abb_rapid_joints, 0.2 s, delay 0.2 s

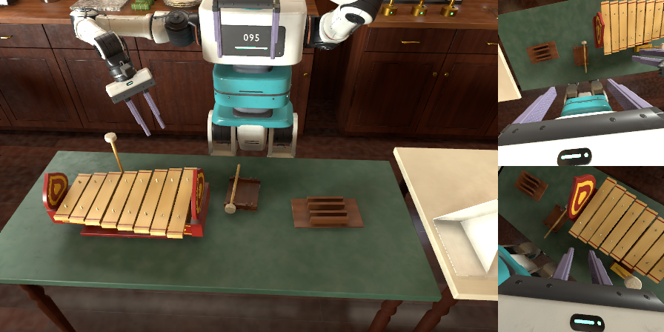R joints 63 92 -53 131 -73 76 11, 340 -286 249, 16 35 -92, 49 -84 -24, 37. L joints 123 9 -69 89 -55 112 -86, 305 -5 481, 0 0 -100, 0 -100 0, 128. Torso joints 378. Base. Camera 1172 51 871, -74 -4 -68, -6 100 0
T_ROB_R: MoveAbsJ [62.9,92.5,-53.4,131.4,-72.7,76.0,10.9], vmax, fine, tool0;
T_ROB_R: g_MoveTo 37.2;
T_ROB_L: MoveAbsJ [122.6,8.5,-69.3,89.3,-55.3,112.3,-86.0], vmax, fine, tool0;
T_ROB_L: g_MoveTo 128.0;
Set_torso [378.5];
Set_base [0.0,0.0,0.0];

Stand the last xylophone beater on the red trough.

T_ROB_R: MoveAbsJ [69.7,57.2,-65.4,124.7,-86.1,94.4,51.4], vmax, fine, tool0;
T_ROB_R: g_MoveTo 34.2;
T_ROB_L: MoveAbsJ [122.3,8.7,-69.4,89.8,-55.4,112.0,-85.9], vmax, fine, tool0;
Set_torso [380.9];
Set_base [0.0,-0.1,0.0];
